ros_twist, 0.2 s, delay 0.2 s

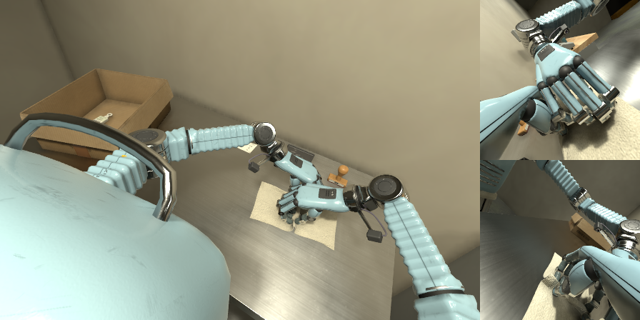R 544 -79 917, 0 1 -100, -19 98 1, 5, tips 16 78 125, 25 98 126, 7 99 127, -11 95 123, -28 98 107. L 628 -70 916, 0 -2 -100, -19 98 -2, 6, tips 16 -79 125, 24 -101 127, 6 -103 126, -11 -98 122, -27 -100 106. Camera 135 -91 1462, 66 33 -68, 51 -85 9

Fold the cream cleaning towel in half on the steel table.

right_twist: {linear: {x: -0.005, y: 0.012, z: 0.133}, angular: {x: -0.04, y: 0.02, z: 0.00}}
right_gripper: {position: 0.000}
right_thumb: {thumb_x: 0.000, thumb_y: 0.000, thumb_z: 0.000}
right_index: {index_x: 0.000, index_y: 0.000, index_z: 0.000}
right_middle: {middle_x: 0.000, middle_y: 0.000, middle_z: 0.000}
right_ring: {ring_x: 0.000, ring_y: 0.000, ring_z: 0.000}
right_little: {little_x: 0.000, little_y: 0.000, little_z: 0.000}
left_twist: {linear: {x: 0.000, y: 0.016, z: 0.132}, angular: {x: 0.00, y: 0.00, z: 0.00}}
left_gripper: {position: 0.003}
left_thumb: {thumb_x: 0.000, thumb_y: 0.000, thumb_z: 0.000}
left_index: {index_x: 0.000, index_y: 0.000, index_z: 0.000}
left_middle: {middle_x: 0.000, middle_y: 0.000, middle_z: 0.000}
left_ring: {ring_x: 0.000, ring_y: 0.000, ring_z: 0.000}
left_little: {little_x: 0.000, little_y: 0.000, little_z: 0.000}
